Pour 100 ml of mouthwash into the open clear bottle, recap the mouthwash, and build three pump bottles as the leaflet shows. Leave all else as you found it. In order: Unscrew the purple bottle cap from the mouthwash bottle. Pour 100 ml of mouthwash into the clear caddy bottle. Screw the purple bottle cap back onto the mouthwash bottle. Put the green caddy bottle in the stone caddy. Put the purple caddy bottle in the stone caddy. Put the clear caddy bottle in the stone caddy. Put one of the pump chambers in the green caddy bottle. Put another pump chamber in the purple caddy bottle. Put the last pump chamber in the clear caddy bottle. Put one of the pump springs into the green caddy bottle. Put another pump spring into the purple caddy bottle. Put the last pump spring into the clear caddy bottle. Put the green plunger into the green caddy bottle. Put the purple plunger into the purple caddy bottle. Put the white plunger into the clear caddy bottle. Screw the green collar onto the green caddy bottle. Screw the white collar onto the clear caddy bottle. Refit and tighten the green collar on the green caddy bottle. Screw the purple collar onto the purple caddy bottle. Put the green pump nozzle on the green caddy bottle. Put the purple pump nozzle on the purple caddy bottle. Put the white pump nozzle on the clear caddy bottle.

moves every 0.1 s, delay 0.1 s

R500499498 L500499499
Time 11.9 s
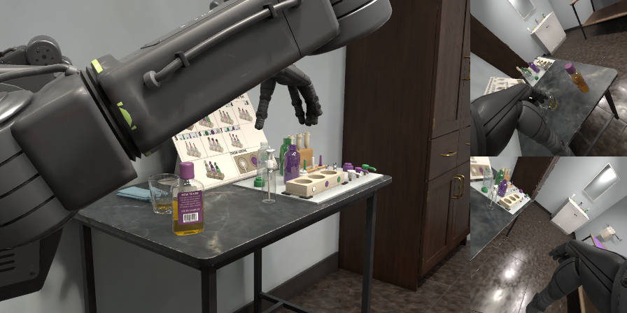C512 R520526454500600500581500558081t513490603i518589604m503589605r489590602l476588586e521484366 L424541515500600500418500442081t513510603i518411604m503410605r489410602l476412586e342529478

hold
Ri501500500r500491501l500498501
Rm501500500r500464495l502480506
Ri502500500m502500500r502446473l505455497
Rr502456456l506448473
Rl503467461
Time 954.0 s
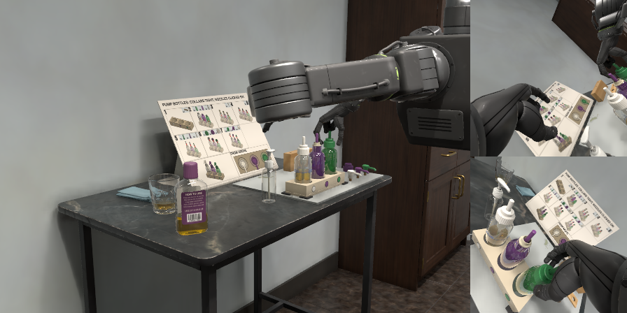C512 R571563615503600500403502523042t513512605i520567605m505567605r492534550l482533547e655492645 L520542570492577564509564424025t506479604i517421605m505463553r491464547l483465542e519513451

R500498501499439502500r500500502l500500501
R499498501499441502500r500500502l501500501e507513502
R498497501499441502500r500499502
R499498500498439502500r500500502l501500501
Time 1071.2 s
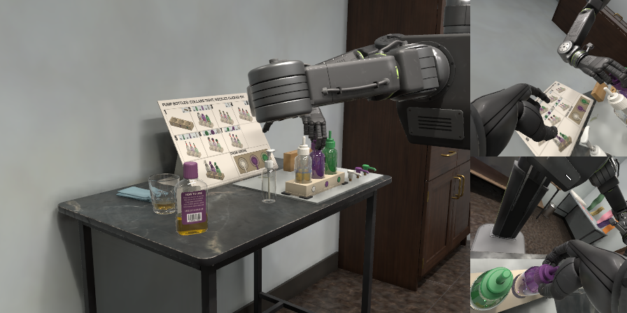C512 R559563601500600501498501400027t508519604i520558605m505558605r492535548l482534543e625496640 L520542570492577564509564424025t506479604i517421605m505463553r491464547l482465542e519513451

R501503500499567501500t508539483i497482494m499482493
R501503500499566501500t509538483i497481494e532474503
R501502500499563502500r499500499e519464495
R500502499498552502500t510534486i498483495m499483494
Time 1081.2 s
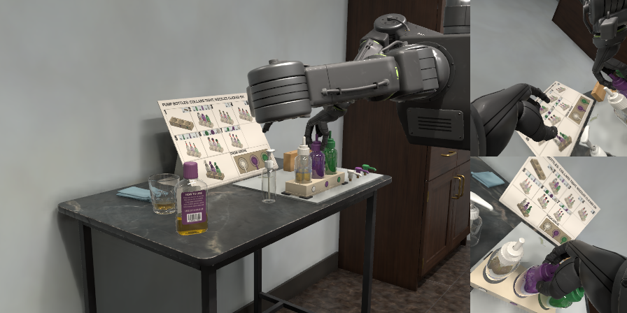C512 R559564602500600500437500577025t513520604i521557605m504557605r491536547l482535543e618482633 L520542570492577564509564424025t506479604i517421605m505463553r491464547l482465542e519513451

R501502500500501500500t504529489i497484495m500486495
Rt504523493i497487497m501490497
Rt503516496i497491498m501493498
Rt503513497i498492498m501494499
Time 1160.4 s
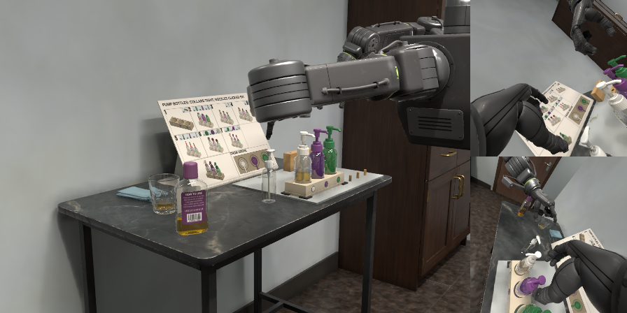C512 R567533595501600498401501484050t513508604i520571606m505570605r492533555l482533550e652483642 L520542570492577564509564424048t512502604i513420605m505464562r491466556l482467550e519513451

hold
hold
hold
hold
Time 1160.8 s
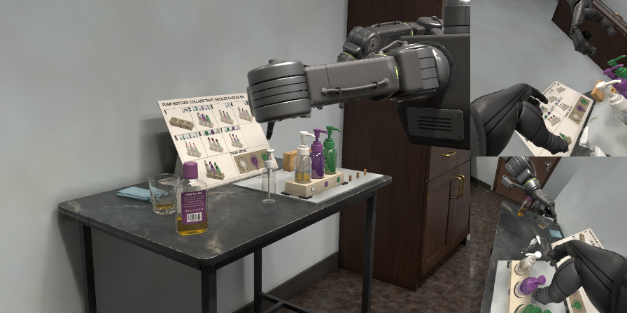C512 R567533595501600498401501484050t513508604i520571606m505570605r492533555l482533550e652483642 L520542571492577564509564424048t512502604i513420605m505464562r491466556l482467550e519513451

hold
hold
hold
hold
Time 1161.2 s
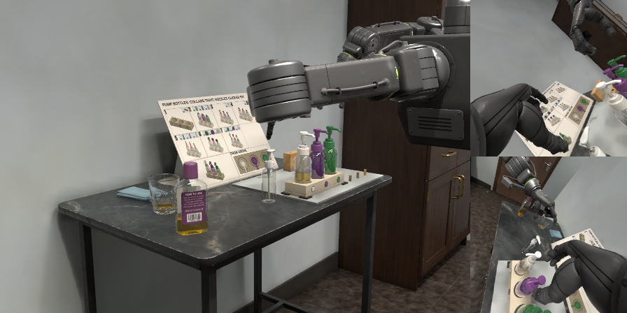C512 R567533595501600498401501484050t513508604i520571606m505570605r492533555l482533550e652483642 L520542571492577564509564424048t512502604i513420605m505464562r491466556l482467550e519513451

hold
hold
hold
hold
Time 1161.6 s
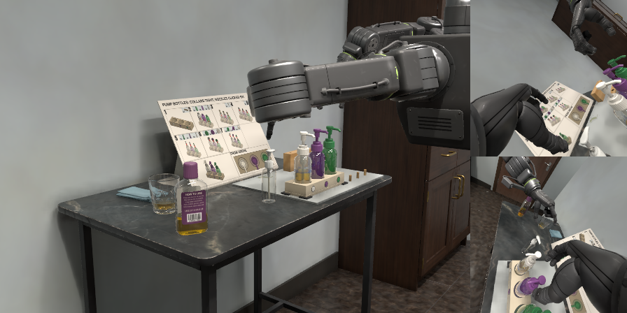C512 R567533595501600498401501484050t513508604i520571606m505570605r492533555l482533550e652483642 L520542571492577564509564424048t512502604i513420605m505464562r491466556l482467550e519513451

hold
hold
hold
hold
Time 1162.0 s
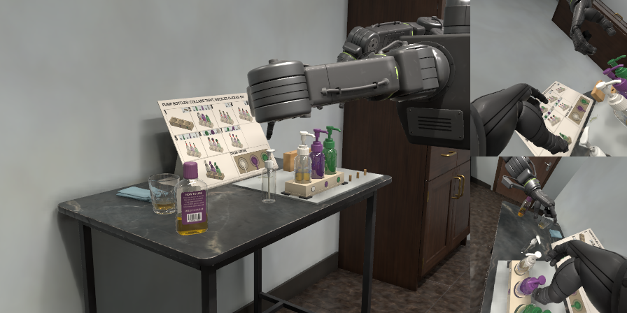C512 R567533595501600498401501484050t513508604i520571606m505570605r492533555l482533550e652483642 L520542571492577564509564424048t512502604i513420605m505464562r491466556l482467550e519513451

hold
hold
hold
hold
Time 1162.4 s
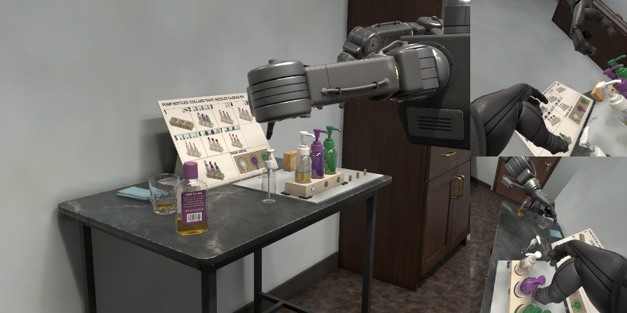C512 R567533595501600498401501484050t513508604i520571606m505570605r492533555l482533550e652483642 L520542571492577564509564424048t512502604i513420605m505464562r491466556l482467550e519513451

hold
hold
hold
hold
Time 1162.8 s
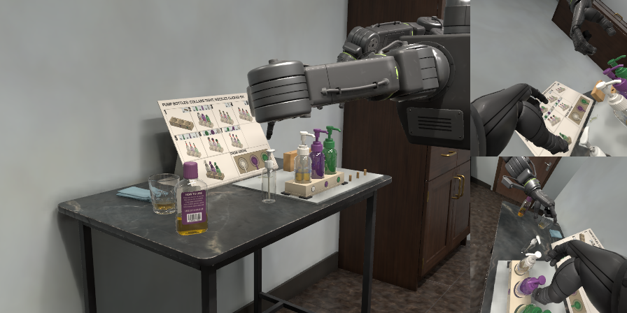C512 R567533595501600498401501484050t513508604i520571606m505570605r492533555l482533550e652483642 L520542571492577564509564424048t512502604i513420605m505464562r491466556l482467550e519513451

hold
hold
hold
hold
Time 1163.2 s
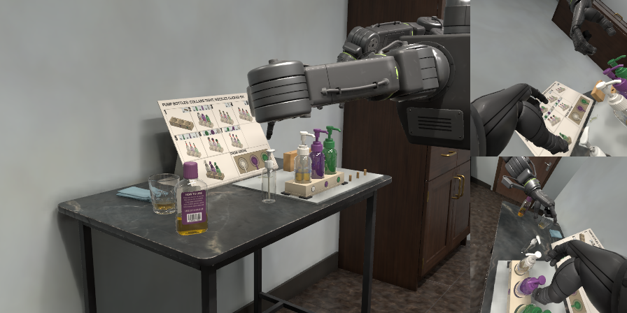C512 R567533595501600498401501484050t513508604i520571606m505570605r492533555l482533550e652483642 L520542571492577564509564424048t512502604i513420605m505464562r491466556l482467550e519513451

hold
hold
hold
hold
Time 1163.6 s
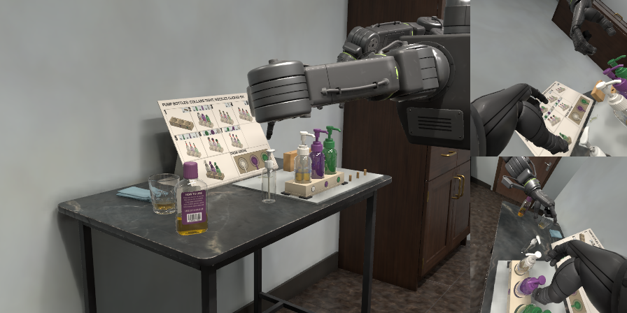C512 R567533595501600498401501484050t513508604i520571606m505570605r492533555l482533550e652483642 L520542571492577564509564424048t512502604i513420605m505464562r491466556l482467550e519513451

hold
hold
hold
hold
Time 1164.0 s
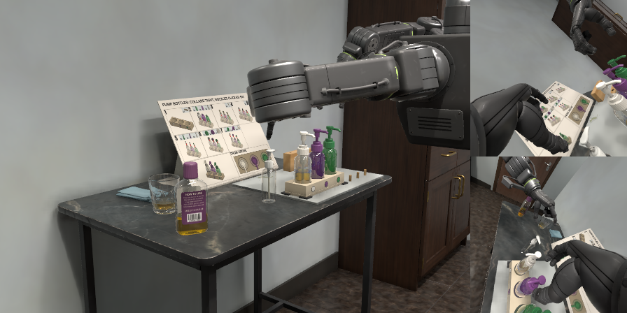C512 R567533595501600498401501484050t513508604i520571606m505570605r492533555l482533550e652483642 L520542571492577564509564424048t512502604i513420605m505464562r491466556l482467550e519513451

hold
hold
hold
hold
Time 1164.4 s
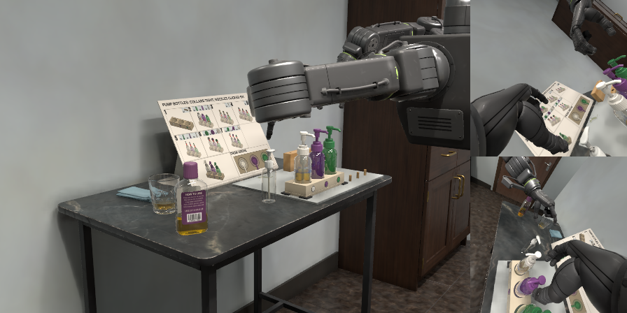C512 R567533595501600498401501484050t513508604i520571606m505570605r492533555l482533550e652483642 L520542571492577564509564424048t512502604i513420605m505464562r491466556l482467550e519513451

hold
hold
hold
hold
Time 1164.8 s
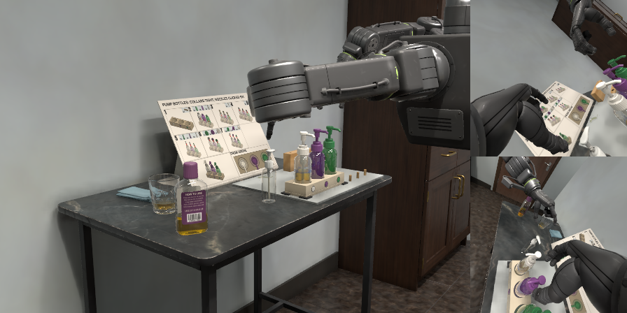C512 R567533595501600498401501484050t513508604i520571606m505570605r492533555l482533550e652483642 L520542571492577564509564424048t512502604i513420605m505464562r491466556l482467550e519513451

hold
hold
hold
hold
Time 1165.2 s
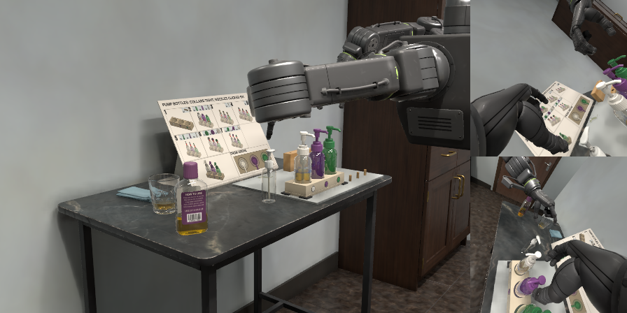C512 R567533595501600498401501484050t513508604i520571606m505570605r492533555l482533550e652483642 L520542571492577564509564424048t512502604i513420605m505464562r491466556l482467550e519513451

hold
hold
hold
hold
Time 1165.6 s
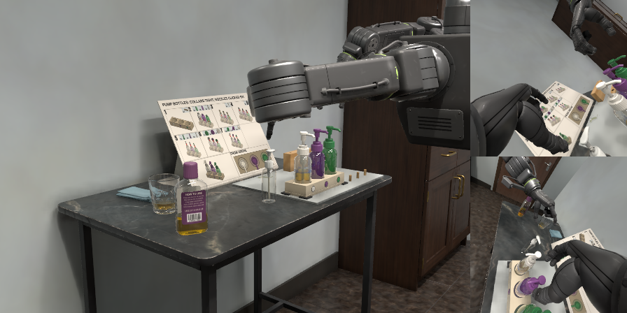C512 R567533595501600498401501484050t513508604i520571606m505570605r492533555l482533550e652483642 L520542571492577564509564424048t512502604i513420605m505464562r491466556l482467550e519513451

hold
hold
hold
hold
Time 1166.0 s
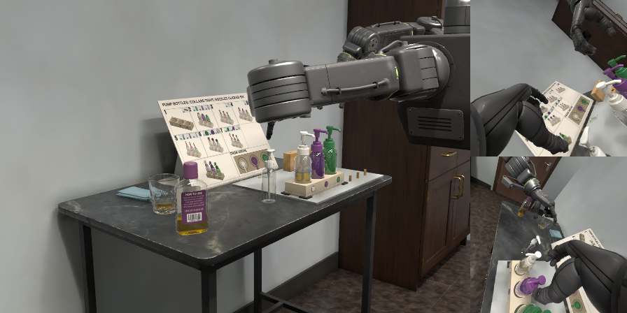C512 R567533595501600498401501484050t513508604i520571606m505570605r492533555l482533550e652483642 L520542571492577564509564424048t512502604i513420605m505464562r491466556l482467550e519513451

hold
hold
hold
hold
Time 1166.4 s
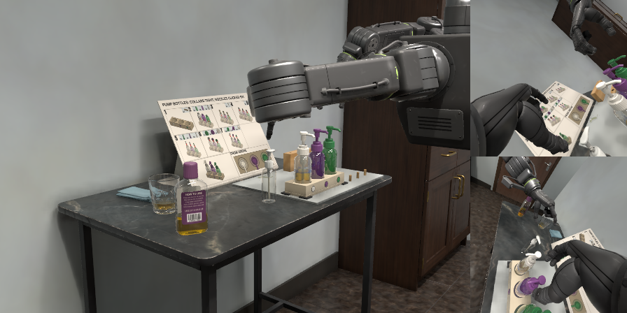C512 R567533595501600498401501484050t513508604i520571606m505570605r492533555l482533550e652483642 L520542571492577564509564424048t512502604i513420605m505464562r491466556l482467550e519513451

hold
hold
hold
hold
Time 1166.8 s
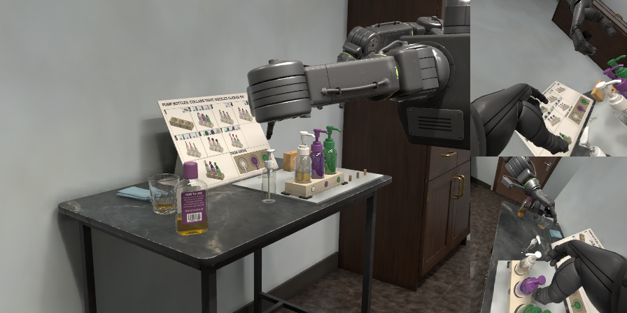C512 R567533595501600498401501484050t513508604i520571606m505570605r492533555l482533550e652483642 L520542571492577564509564424048t512502604i513420605m505464562r491466556l482467550e519513451

hold
hold
hold
hold
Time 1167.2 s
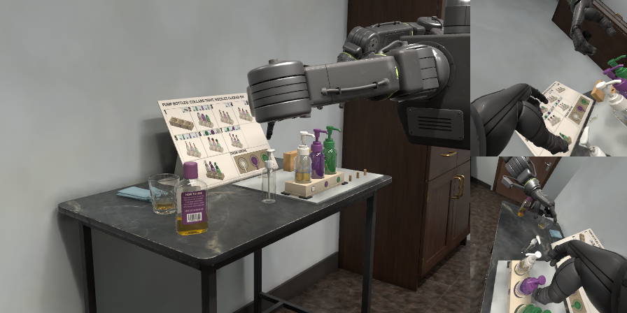C512 R567533595501600498401501484050t513508604i520571606m505570605r492533555l482533550e652483642 L520542571492577564509564424048t512502604i513420605m505464562r491466556l482467550e519513451

hold
hold
hold
hold
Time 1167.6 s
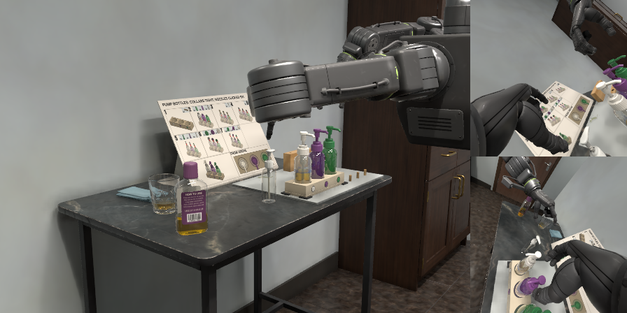C512 R567533595501600498401501484050t513508604i520571606m505570605r492533555l482533550e652483642 L520542571492577564509564424048t512502604i513420605m505464562r491466556l482467550e519513451

hold
hold
hold
hold
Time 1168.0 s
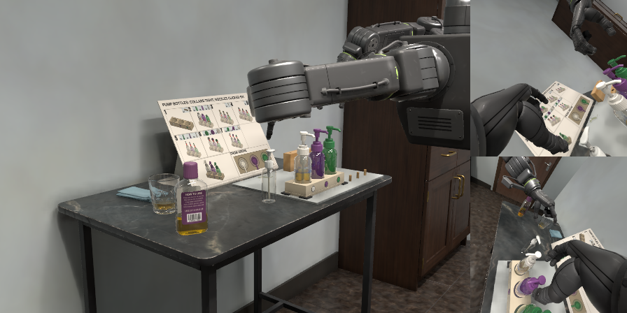C512 R567533595501600498401501484050t513508604i520571606m505570605r492533555l482533550e652483642 L520542571492577564509564424048t512502604i513420605m505464562r491466556l482467550e519513451

hold
hold
hold
hold
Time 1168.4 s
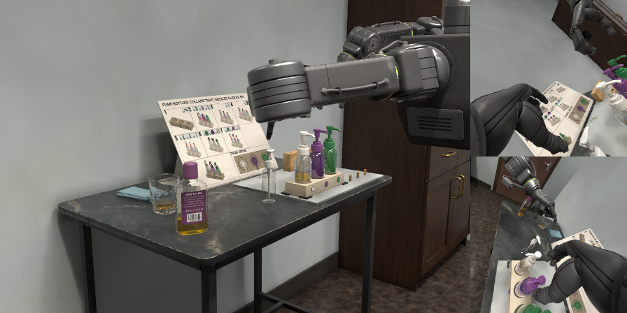C512 R567533595501600498401501484050t513508604i520571606m505570605r492533555l482533550e652483642 L520542571492577564509564424048t512502604i513420605m505464562r491466556l482467550e519513451

hold
hold
hold
hold
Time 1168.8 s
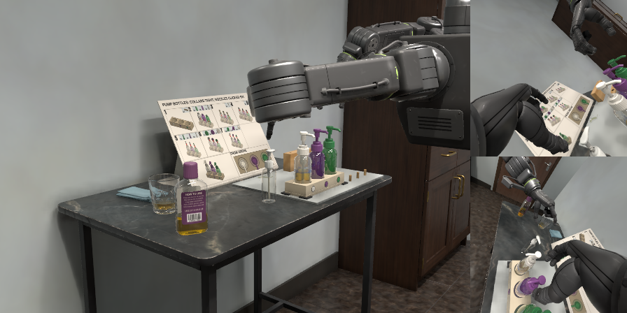C512 R567533595501600498401501484050t513508604i520571606m505570605r492533555l482533550e652483642 L520542571492577564509564424048t512502604i513420605m505464562r491466556l482467550e519513451

hold
hold
hold
hold
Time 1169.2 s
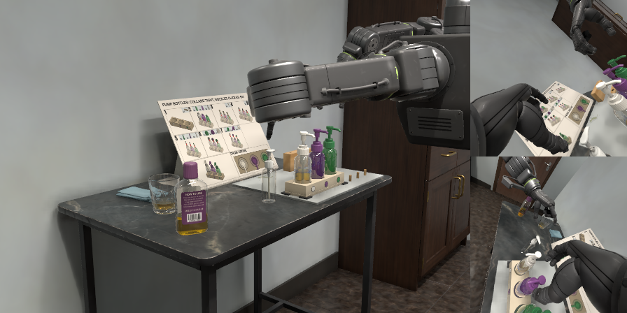C512 R567533595501600498401501484050t513508604i520571606m505570605r492533555l482533550e652483642 L520542571492577564509564424048t512502604i513420605m505464562r491466556l482467550e519513451

hold
hold
hold
hold
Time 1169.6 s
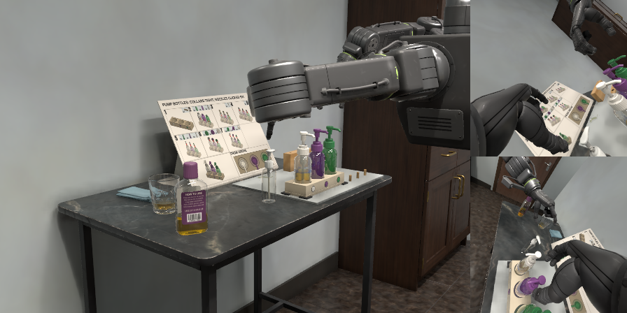C512 R567533595501600498401501484050t513508604i520571606m505570605r492533555l482533550e652483642 L520542571492577564509564424048t512502604i513420605m505464562r491466556l482467550e519513451

hold
hold
hold
hold
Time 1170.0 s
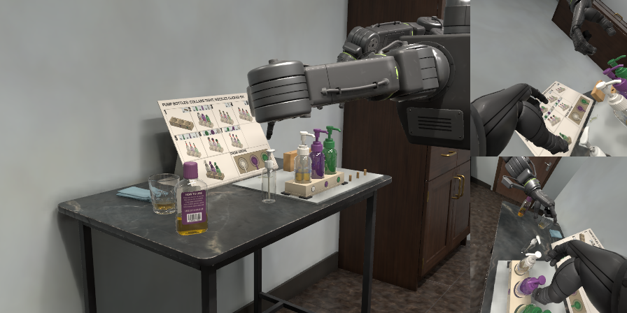C512 R567533595501600498401501484050t513508604i520571606m505570605r492533555l482533550e652483642 L520542571492577564509564424048t512502604i513420605m505464562r491466556l482467550e519513451

hold
hold
hold
hold
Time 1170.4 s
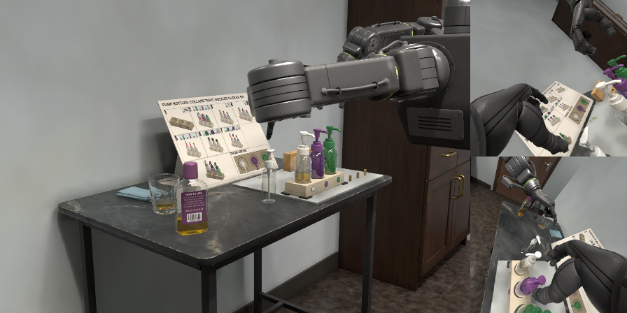C512 R567533595501600498401501484050t513508604i520571606m505570605r492533555l482533550e652483642 L520542571492577564509564424048t512502604i513420605m505464562r491466556l482467550e519513451

hold
hold
hold
hold
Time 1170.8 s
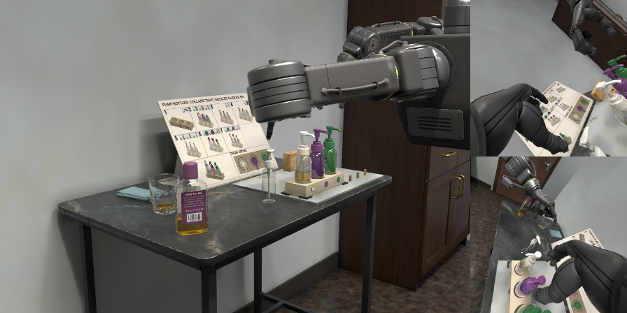C512 R567533595501600498401501484050t513508604i520571606m505570605r492533555l482533550e652483642 L520542571492577564509564424048t512502604i513420605m505464562r491466556l482467550e519513451

hold
hold
hold
hold
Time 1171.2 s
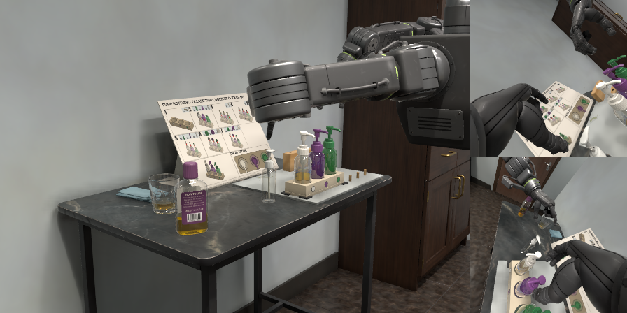C512 R567533595501600498401501484050t513508604i520571606m505570605r492533555l482533550e652483642 L520542571492577564509564424048t512502604i513420605m505464562r491466556l482467550e519513451

done
